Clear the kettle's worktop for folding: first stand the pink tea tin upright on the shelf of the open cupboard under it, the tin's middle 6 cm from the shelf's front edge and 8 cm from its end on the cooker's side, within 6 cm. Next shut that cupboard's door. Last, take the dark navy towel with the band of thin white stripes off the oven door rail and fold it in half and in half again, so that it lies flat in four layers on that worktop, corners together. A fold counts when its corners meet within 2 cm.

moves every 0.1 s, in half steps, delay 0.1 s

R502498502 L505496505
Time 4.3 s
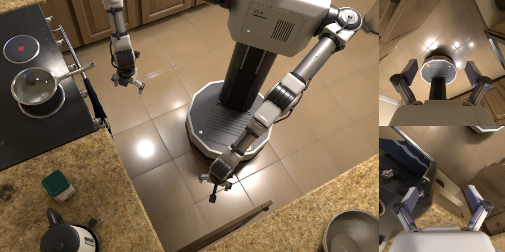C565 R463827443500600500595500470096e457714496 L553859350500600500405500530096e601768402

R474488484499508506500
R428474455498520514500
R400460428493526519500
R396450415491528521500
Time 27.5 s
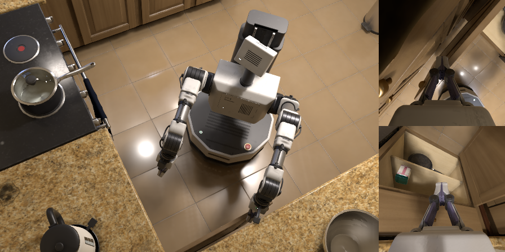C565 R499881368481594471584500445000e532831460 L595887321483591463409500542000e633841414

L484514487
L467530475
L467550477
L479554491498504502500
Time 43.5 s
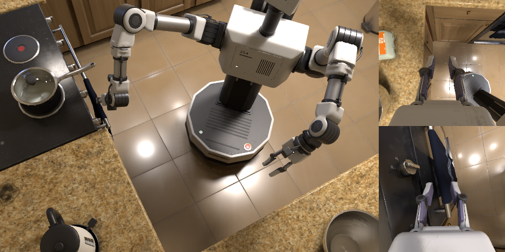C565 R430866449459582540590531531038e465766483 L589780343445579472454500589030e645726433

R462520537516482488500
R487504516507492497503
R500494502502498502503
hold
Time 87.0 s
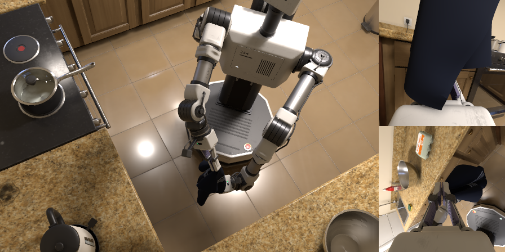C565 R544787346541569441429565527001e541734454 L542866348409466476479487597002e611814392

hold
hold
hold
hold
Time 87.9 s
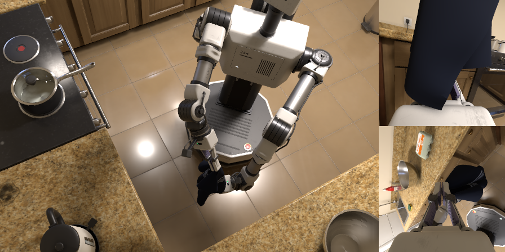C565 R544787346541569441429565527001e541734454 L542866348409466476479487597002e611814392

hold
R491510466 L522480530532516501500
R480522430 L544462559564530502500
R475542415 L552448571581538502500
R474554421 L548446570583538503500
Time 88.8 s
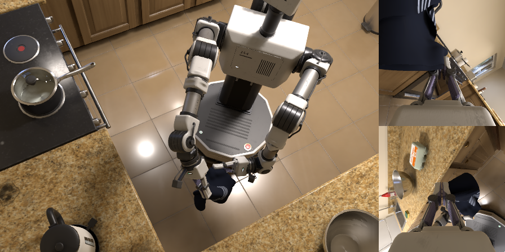C565 R537801326542570442429565527001e532755434 L555853366403482485505423564002e613784395

R485610479 L523422536580524492500
R487612492 L516420525579522488500
R491610509 L512416514577520486500
R494610525 L508410503577516486500
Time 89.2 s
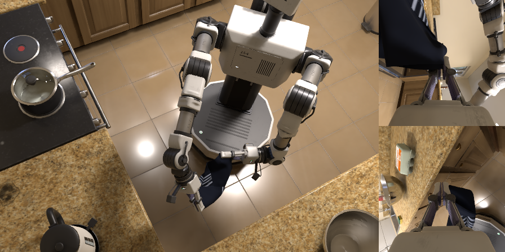C565 R533825319542569441429565527001e528768426 L561836375400495496505400503002e618764402

R500602542 L501408492575514483500
R504598555 L496406483576512481500
R506594568 L495404477576510481500
R506586570502500502521 L493408477572506481500
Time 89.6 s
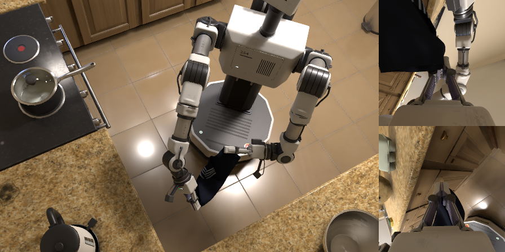C565 R532847326542569441429566526001e527770425 L562818373400506507491413451002e625748411

R505552547 L496440485544502489500
R503520521 L499474496519500497500
L502496500504500501500
R504502503503500496507 L502496500502500500500
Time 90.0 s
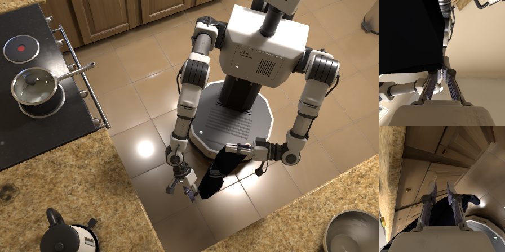C565 R533859336541569441429565527022e527769426 L561805370402512513482435426002e629742416

R511518506510504477500 L500480500507500497500
R519536509519510458507 L498458500511500496500
R520546513524512447500 L496430497517500493500
R518544515527512445507 L499410496524500489500
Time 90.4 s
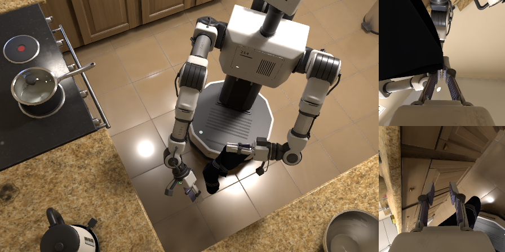C565 R535863336549567444440573534037e524774424 L561802369402513514481439423002e630740417

R515542521527512445500 L499400494528500488500
R512540524528512448507 L499398494528500490500
R510540526530510448500 L499398494528500490500
R506540529532508448507 L499398494528500490500
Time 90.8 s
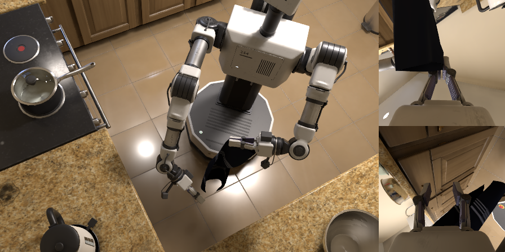C565 R538873340568554451474581553052e518788421 L560782368403518517476456413002e634733425

R501538533534506451500 L499398494528500490500
R500536536536506451508 L499398494528500490500
R498534542536504451500 L499404494526500492500
R493534545536504451507 L499412494526498492500
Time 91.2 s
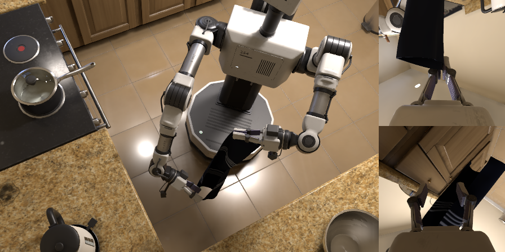C565 R539881346582538458505569573068e512803420 L559761366405523521473476407002e637731428

R488534549538502451500 L499422496523498493500
R486534552540498453508 L500432498519500495500
R483532558539496455500 L500446498515500496500
R480530564539494455508 L502458498512500498500
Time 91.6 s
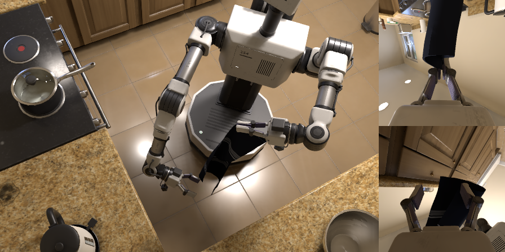C565 R537888355592518465526541588084e507818422 L559745364407526525473493404002e638731426

R477530569541492456500 L502472500508500499500
R476528567539490459500 L502482500504500499500
R485516544524492473500 L502490502
R495504519 L502496502502500500500
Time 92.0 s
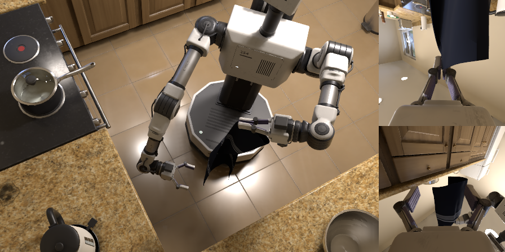C565 R532895369596499472528505596092e503833427 L559739364407526526473499404002e638733424

R503498505500500498500
hold
hold
hold
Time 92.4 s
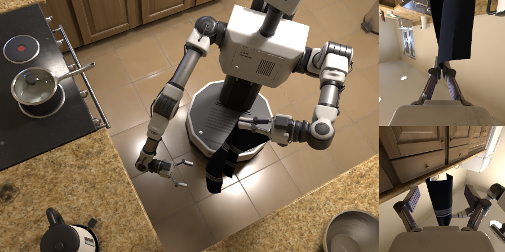C565 R531896371596495473527500596092e502836428 L559738364407526527473500404002e638733423

hold
R504496501
L505500505
hold
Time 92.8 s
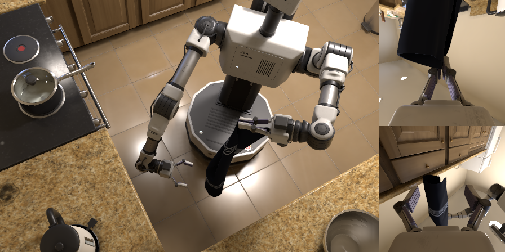C565 R531896371596495473527500596092e502836428 L559738364407526527472500404002e638733423

hold
L502498502
hold
hold
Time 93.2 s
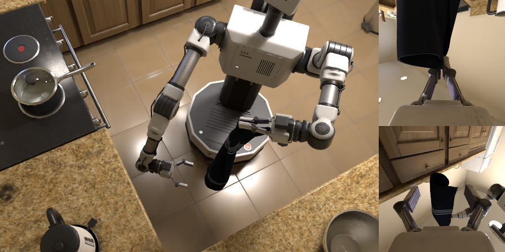C565 R531896371596495473527500596092e503836428 L559739364407526527473500404002e638733424

hold
hold
hold
hold
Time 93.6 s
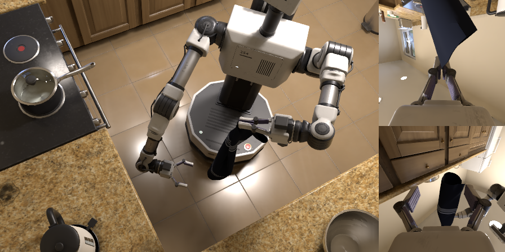C565 R531896371596495473527500596092e503836428 L559739364407526527473500404002e638733423

hold
hold
hold
hold
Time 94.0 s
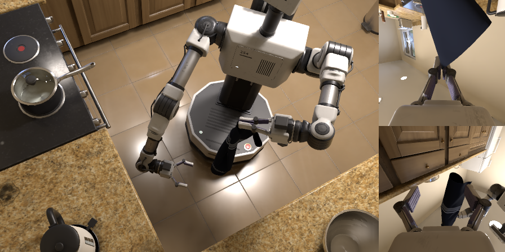C565 R531896370596495473527500596092e503836428 L559739364407526527473500404002e638733423

hold
hold
hold
hold
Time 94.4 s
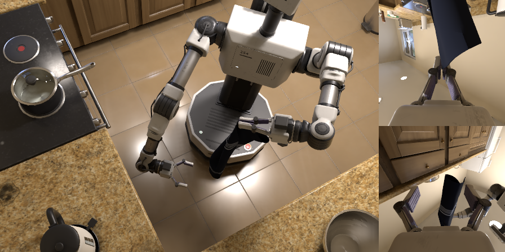C565 R531896370596495473527500596092e503836428 L559739364407526527473500404002e638733423

hold
hold
hold
hold
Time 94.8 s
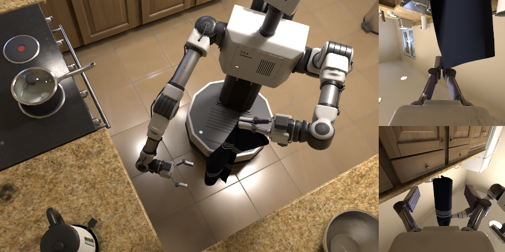C565 R531896371596495473527500596092e503836428 L559739364407526527473500404002e638733423

hold
hold
hold
hold
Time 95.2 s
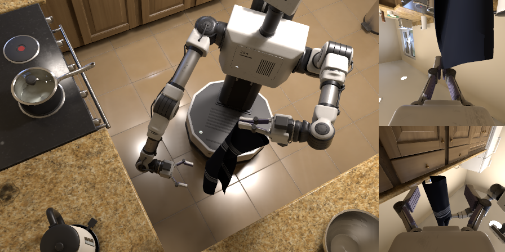C565 R531896371596495473527500596092e503836428 L559739364407526527473500404002e638733423

hold
hold
hold
hold
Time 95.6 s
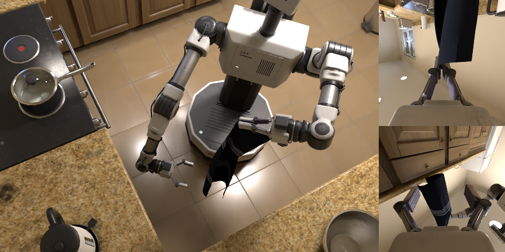C565 R531896371596495473527500596092e503836428 L559739364407526527473500404002e638733423

hold
hold
hold
hold
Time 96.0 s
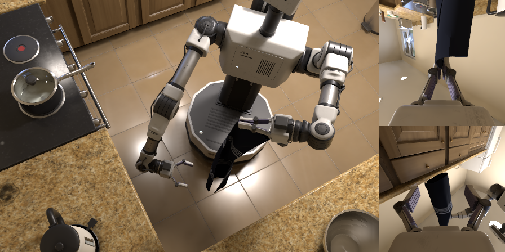C565 R531896371596495473527500596092e503836428 L559739364407526527473500404002e638733423

hold
hold
hold
hold
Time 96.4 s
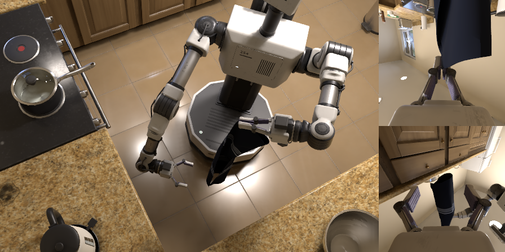C565 R531896370596495473527500596092e503836428 L559739364407526527473500404002e638733423

hold
hold
hold
hold
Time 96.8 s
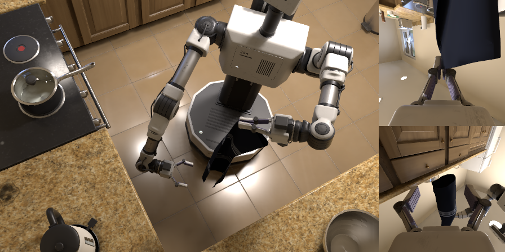C565 R531896371596495473527500596092e503836428 L559739364407526527473500404002e638733423

hold
hold
hold
hold
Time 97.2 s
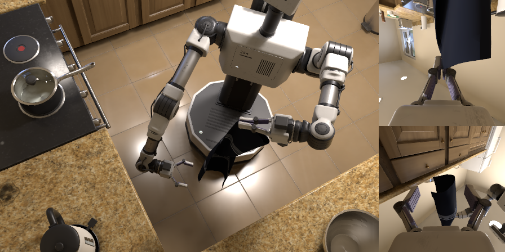C565 R531896370596495473527500596092e503836428 L559739364407526527473500404002e638733423

hold
hold
hold
hold
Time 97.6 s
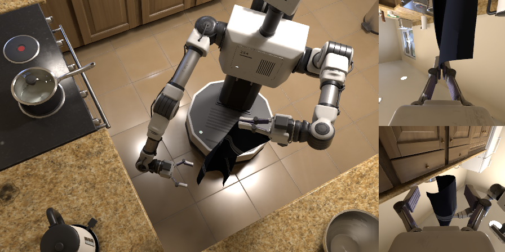C565 R531896371596495473527500596092e503836428 L559739364407526527473500404002e638733423

hold
hold
hold
hold
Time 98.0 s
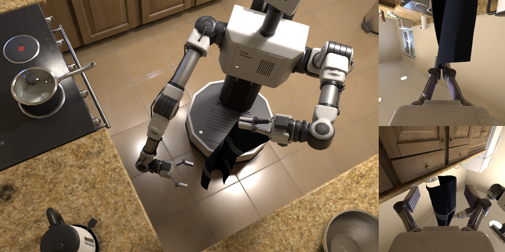C565 R531896370596495473527500596092e503836428 L559739364407526527473500404002e638733423

hold
hold
hold
hold
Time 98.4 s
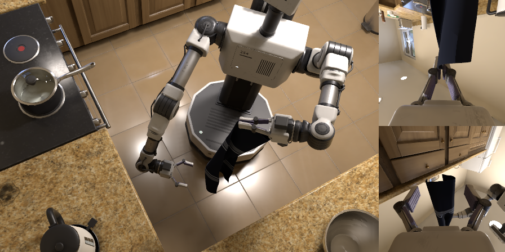C565 R531896371596495473527500596092e503836428 L559739364407526527473500404002e638733423

hold
hold
hold
hold
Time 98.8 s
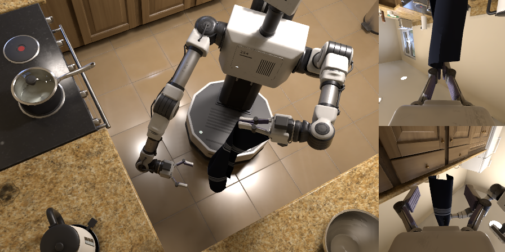C565 R531896371596495473527500596092e503836428 L559739364407526527473500404002e638733423

hold
hold
hold
hold
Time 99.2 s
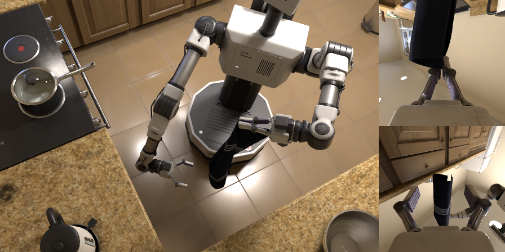C565 R531896371596495473527500596092e503836428 L559739364407526527473500404002e638733423

hold
hold
hold
hold
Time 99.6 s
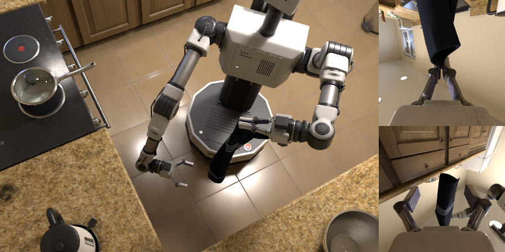C565 R531896371596495473527500596092e503836428 L559739364407526527473500404002e638733423

hold
hold
hold
hold
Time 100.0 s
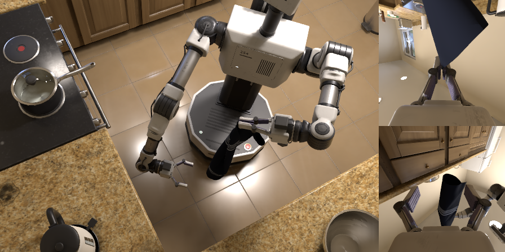C565 R531896371596495473527500596092e503836428 L559739364407526527473500404002e638733423

hold
hold
hold
hold
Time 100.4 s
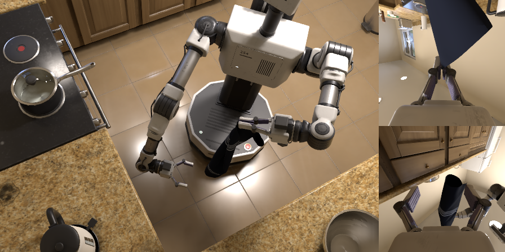C565 R531896371596495473527500596092e503836428 L559739364407526527473500404002e638733423

hold
hold
hold
hold
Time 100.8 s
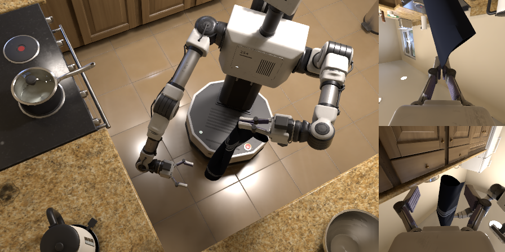C565 R531896371596495473527500596092e503836428 L559739364407526527473500404002e638733423

hold
hold
hold
hold
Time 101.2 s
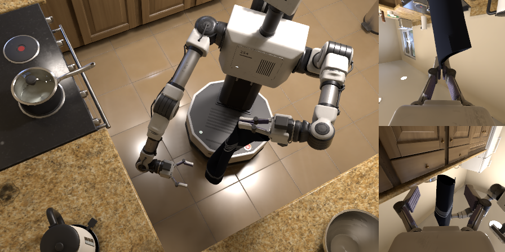C565 R531896371596495473527500596092e503836428 L559739364407526527473500404002e638733423

hold
hold
hold
hold
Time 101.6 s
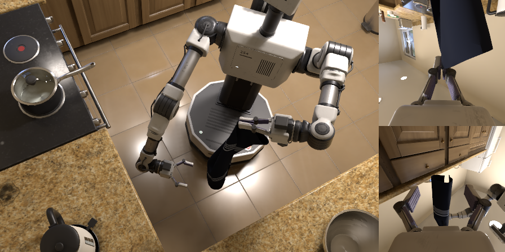C565 R531896370596495473527500596092e503836428 L559739364407526527473500404002e638733423

hold
hold
hold
hold
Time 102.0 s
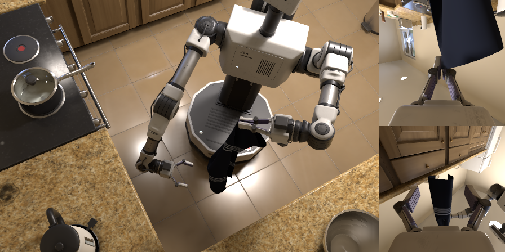C565 R531896371596495473527500596092e503836428 L559739364407526527473500404002e638733423

hold
hold
hold
hold
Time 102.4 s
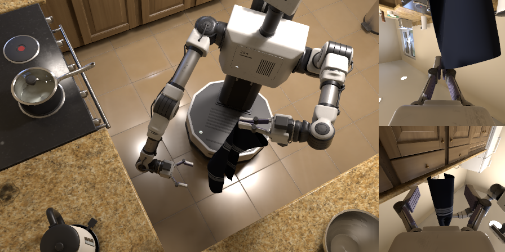C565 R531896371596495473527500596092e503836428 L559739364407526527473500404002e638733423

hold
hold
hold
hold
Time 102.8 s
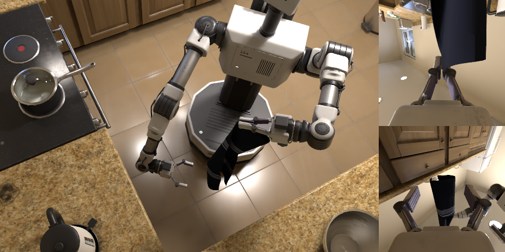C565 R531896371596495473527500596092e503836428 L559739364407526527473500404002e638733423

hold
hold
hold
hold
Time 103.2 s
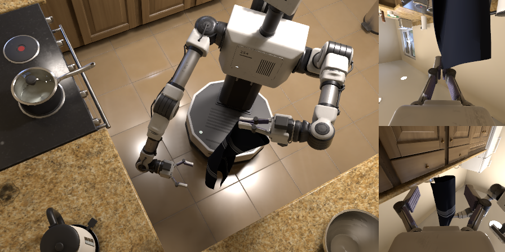C565 R531896371596495473527500596092e503836428 L559739364407526527473500404002e638733423

hold
hold
hold
hold
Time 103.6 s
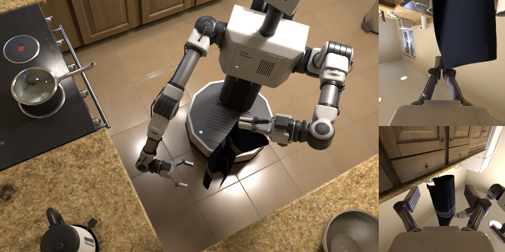C565 R531896371596495473527500596092e503836428 L559739364407526527473500404002e638733423

hold
hold
hold
hold
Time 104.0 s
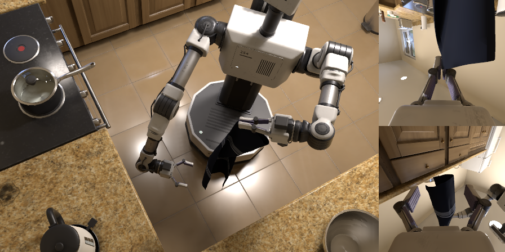C565 R531896371596495473527500596092e503836428 L559739364407526527473500404002e638733423

hold
hold
hold
hold
